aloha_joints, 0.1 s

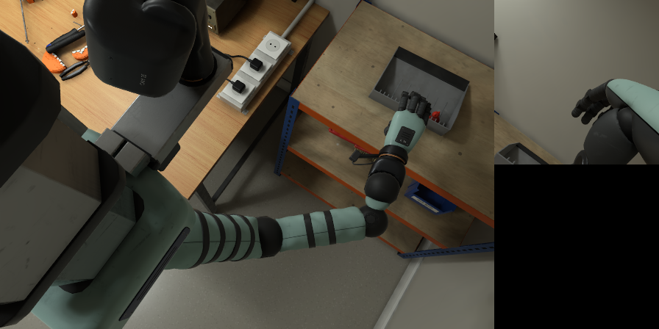R joints 48 26 81 -59 -12 15, 597 -266 302, 76 12 -64, 63 10 77, 67, tips 15 6 124, 24 88 125, 5 88 125, -14 88 122, -37 88 109. Torso joints 401. Base. Camera 57 -173 1147, 23 17 -96, 56 -83 -2
[0.845, 0.458, 1.419, -1.036, -0.204, 0.257, 0.70, 0.015, 0.006, 0.124, 0.024, 0.088, 0.125, 0.005, 0.088, 0.125, -0.014, 0.088, 0.122, -0.037, 0.088, 0.109, 0.401, 0.000, 0.000, 0.000]

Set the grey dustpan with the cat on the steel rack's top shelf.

[0.865, 0.431, 1.443, -1.040, -0.143, 0.256, 0.72, 0.015, 0.005, 0.124, 0.024, 0.089, 0.125, 0.005, 0.089, 0.125, -0.015, 0.089, 0.122, -0.037, 0.089, 0.110, 0.401, 0.000, 0.000, 0.000]
